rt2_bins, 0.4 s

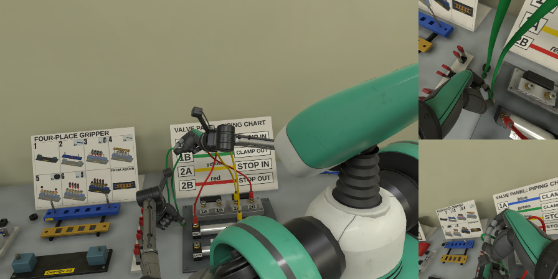R 611 57 1177, 53 66 -53, 78 -63 0, 0, tips 18 36 107, 19 51 109, 7 44 66, -10 42 58, -22 40 53. L 587 81 911, -24 -61 -76, -87 -21 44, 2, tips 15 -34 124, 17 -58 126, 7 -44 64, -10 -41 57, -22 -42 52. Base. Camera -236 436 1673, 76 -46 -45, -54 -84 -6

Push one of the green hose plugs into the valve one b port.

0 140 122 137 128 128 128 255 128 128 128 128 128 128 128 128 128 128 128 128 128 128 128 130 115 151 122 99 84 255 128 128 128 128 128 128 128 127 128 128 127 127 128 128 128 128 128 128
